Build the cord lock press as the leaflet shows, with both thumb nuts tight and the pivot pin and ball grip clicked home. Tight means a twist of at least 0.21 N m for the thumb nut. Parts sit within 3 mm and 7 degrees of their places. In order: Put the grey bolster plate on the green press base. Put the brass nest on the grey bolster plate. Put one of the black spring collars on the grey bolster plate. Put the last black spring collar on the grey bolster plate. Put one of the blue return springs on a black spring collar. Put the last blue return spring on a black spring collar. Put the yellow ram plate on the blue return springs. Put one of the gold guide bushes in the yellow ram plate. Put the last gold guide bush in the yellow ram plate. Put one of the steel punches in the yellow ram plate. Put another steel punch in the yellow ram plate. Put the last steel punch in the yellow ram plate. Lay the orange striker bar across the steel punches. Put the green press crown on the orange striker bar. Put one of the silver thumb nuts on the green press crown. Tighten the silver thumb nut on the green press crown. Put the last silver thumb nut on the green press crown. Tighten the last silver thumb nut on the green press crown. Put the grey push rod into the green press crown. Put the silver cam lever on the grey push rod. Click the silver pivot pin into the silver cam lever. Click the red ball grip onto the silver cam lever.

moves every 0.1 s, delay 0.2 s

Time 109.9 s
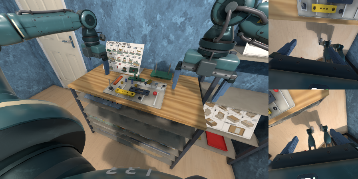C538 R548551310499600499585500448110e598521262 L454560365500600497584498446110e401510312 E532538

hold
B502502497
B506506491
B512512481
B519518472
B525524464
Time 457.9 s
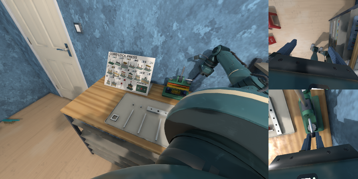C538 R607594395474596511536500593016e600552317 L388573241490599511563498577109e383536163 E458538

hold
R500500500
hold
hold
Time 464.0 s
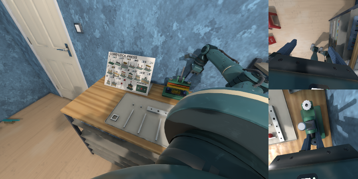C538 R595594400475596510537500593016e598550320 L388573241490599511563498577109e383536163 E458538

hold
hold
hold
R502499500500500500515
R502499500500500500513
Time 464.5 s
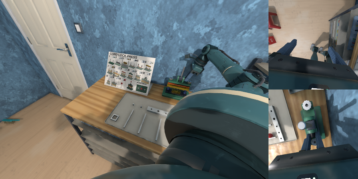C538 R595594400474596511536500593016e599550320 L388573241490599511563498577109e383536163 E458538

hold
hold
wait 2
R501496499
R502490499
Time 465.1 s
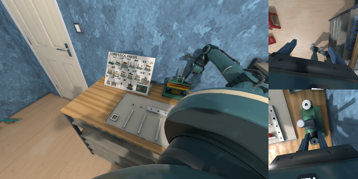C538 R596594400474596511536500593029e598550320 L388573241490599511563498577109e383536163 E458538

R502485497
R501483495500500499518
R498485489499500498500
R494489481498500498500e507510488
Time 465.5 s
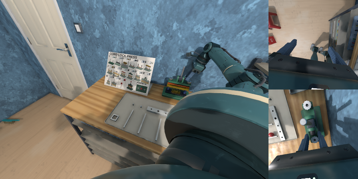C538 R596590400474596511536499593029e598550320 L388573241490599511563498577109e383536163 E458538

R490493472498500497500
R487495466498500495500
R484500462498500495500
R481506460497500495500e509521475
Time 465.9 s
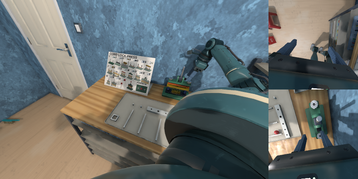C538 R593585390478597509537500593047e602557312 L388573241490599511563498577109e383536163 E458538

R478513460497500495500e511513472
R477517463498500496500
R477519464498500497500e507512475
R477521465497500497500
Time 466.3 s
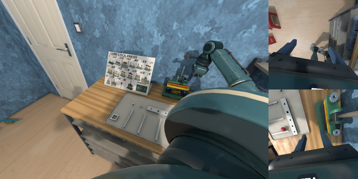C538 R585588374486599507537499593047e606564301 L388573241490599511563498577109e383535163 E458538

R477521464497499497500
R478521463497499497500
R478521463497500496500
R477521464498500496500
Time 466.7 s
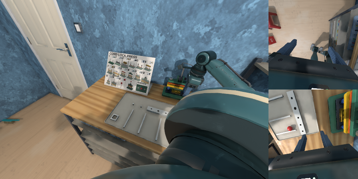C538 R577594361491599505537499593047e607568294 L388573241490599511563498577109e383535163 E458538

R477520464498500496500
R478520464498500497500e502503484
R480521466498500497500
R483523470498500498500
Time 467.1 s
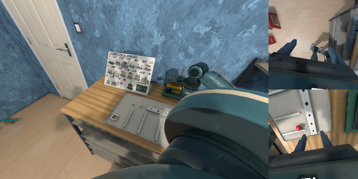C538 R567604344498600502537499593047e608572284 L388573241490599511563498577109e383536163 E458538

R488525478498500499500e498507486
R491526484
R494523490e497508489
R496520493
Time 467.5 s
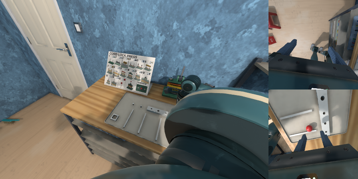C538 R560614332501600499537500593047e608575278 L388573241490599511563498577109e383535163 E458538

R498516496
R499513498
R499512499
R499512499
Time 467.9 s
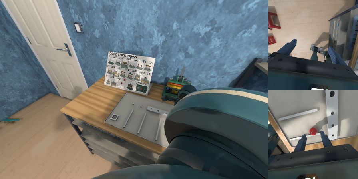C538 R559621330501600499537500593047e607576276 L388573241490599511563498577109e383535163 E458538

R499513500
R500513500
R500511500
R500508500
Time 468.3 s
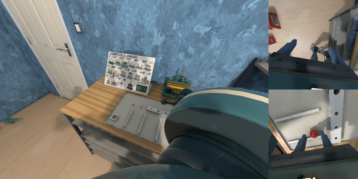C538 R558626329501600499537501593047e607577275 L388573241490599511563498577109e383535163 E458538

R500505500
hold
hold
hold
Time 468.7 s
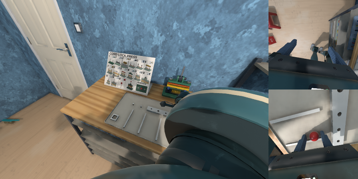C538 R558630329501600499537501593047e607578274 L388573241490599511563498577109e383535163 E458538

hold
R501500502500500499491
R501500503
hold
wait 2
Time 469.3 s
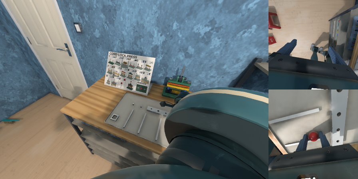C538 R559630330501600499537500593038e607577275 L388573241490599511563498577109e383535163 E458538

hold
hold
hold
hold
hold
R500500500500500500461
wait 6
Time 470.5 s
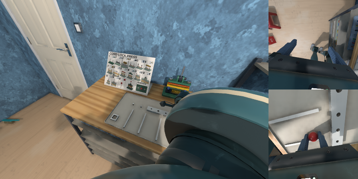C538 R559630330501600499537500593031e607577275 L388573241490599511563498577109e383535163 E458538

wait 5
R500495500
R500490500
R500484501
R501480503
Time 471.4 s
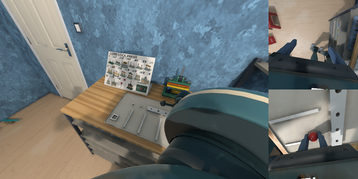C538 R559628330501600499537500593030e607577275 L388573241490599511563498577109e383535163 E458538

R503478509
R506478517
R510478527
R514478533
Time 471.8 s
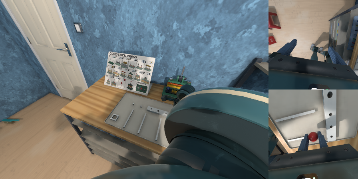C538 R560619334501600499537500593030e607576279 L388573241490599511563498577109e383535163 E458538

R516479536
R516480537
R516480538
R516478538
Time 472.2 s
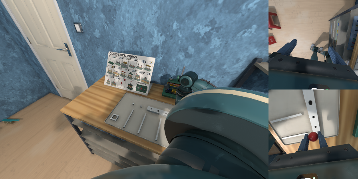C538 R566610349501600499537501593030e607573290 L388573241490599511563498577109e383535163 E458538

R515476537
R514475535
R512472534
R511470532
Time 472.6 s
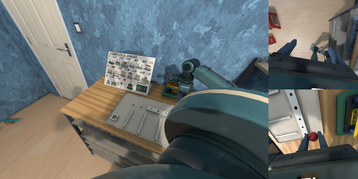C538 R572600364501600499537501593030e605566301 L388573241490599511563498577109e383535163 E458538

R511467529
R511464527
R511463527
R510463527
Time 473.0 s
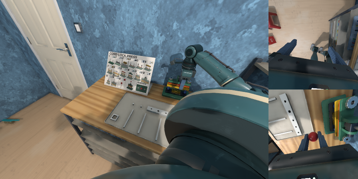C538 R577586377501600499537501593030e602558312 L388573241490599511563498577109e383535163 E458538

R510462527
R510462527
R508464524
R507466522
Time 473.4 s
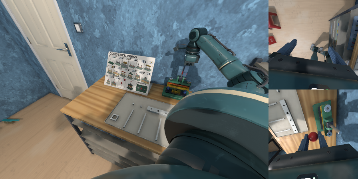C538 R582571388501600499537501593030e597545322 L388573241490599511563498577109e383535163 E458538

R507473521
R507482521
R507491519
R507497517
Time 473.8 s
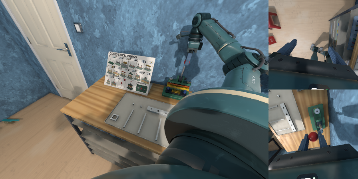C538 R585559397501600499537501593030e591533328 L388573241490599511563498577109e383535163 E458538

R506500513
R504500509
hold
hold
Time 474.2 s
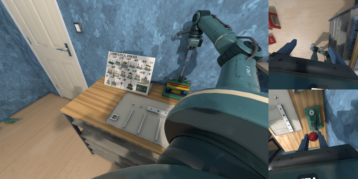C538 R587558403501600499537500593030e586527332 L388573241490599511563498577109e383535163 E458538

hold
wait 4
R500503500
R500507500
R500511500
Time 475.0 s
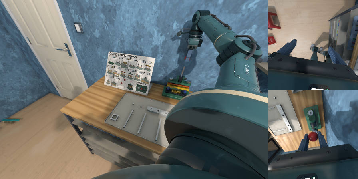C538 R587558403501600499537500593030e586527332 L388573241490599511563498577109e383535163 E458538

R500513500
R500513500
R500513500
R500511500
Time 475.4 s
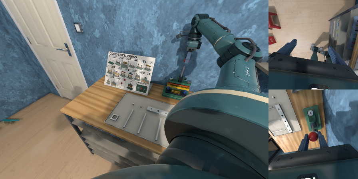C538 R587563403502600499537500593030e587530331 L388573241490599511563498577109e383535163 E458538

R500508500
R500506500
R500505500
R500505500
